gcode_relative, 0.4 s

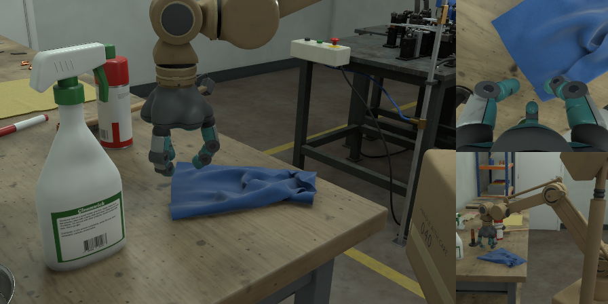R 661 179 966, 0 0 -100, -64 77 0, 43, tips 0 -32 119, 27 16 119, -27 16 119. Camera 529 867 1273, 7 -92 -39, -100 -9 2

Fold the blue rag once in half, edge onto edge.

G91 G1 X-6.4 Y32.8 Z-8.1 A-0.1 B0.1 C14.6 S41.2
M100 (thumb) 0.0 -2.0 2.0
M100 (index) 3.1 1.5 2.3
M100 (middle) -2.9 1.7 2.7
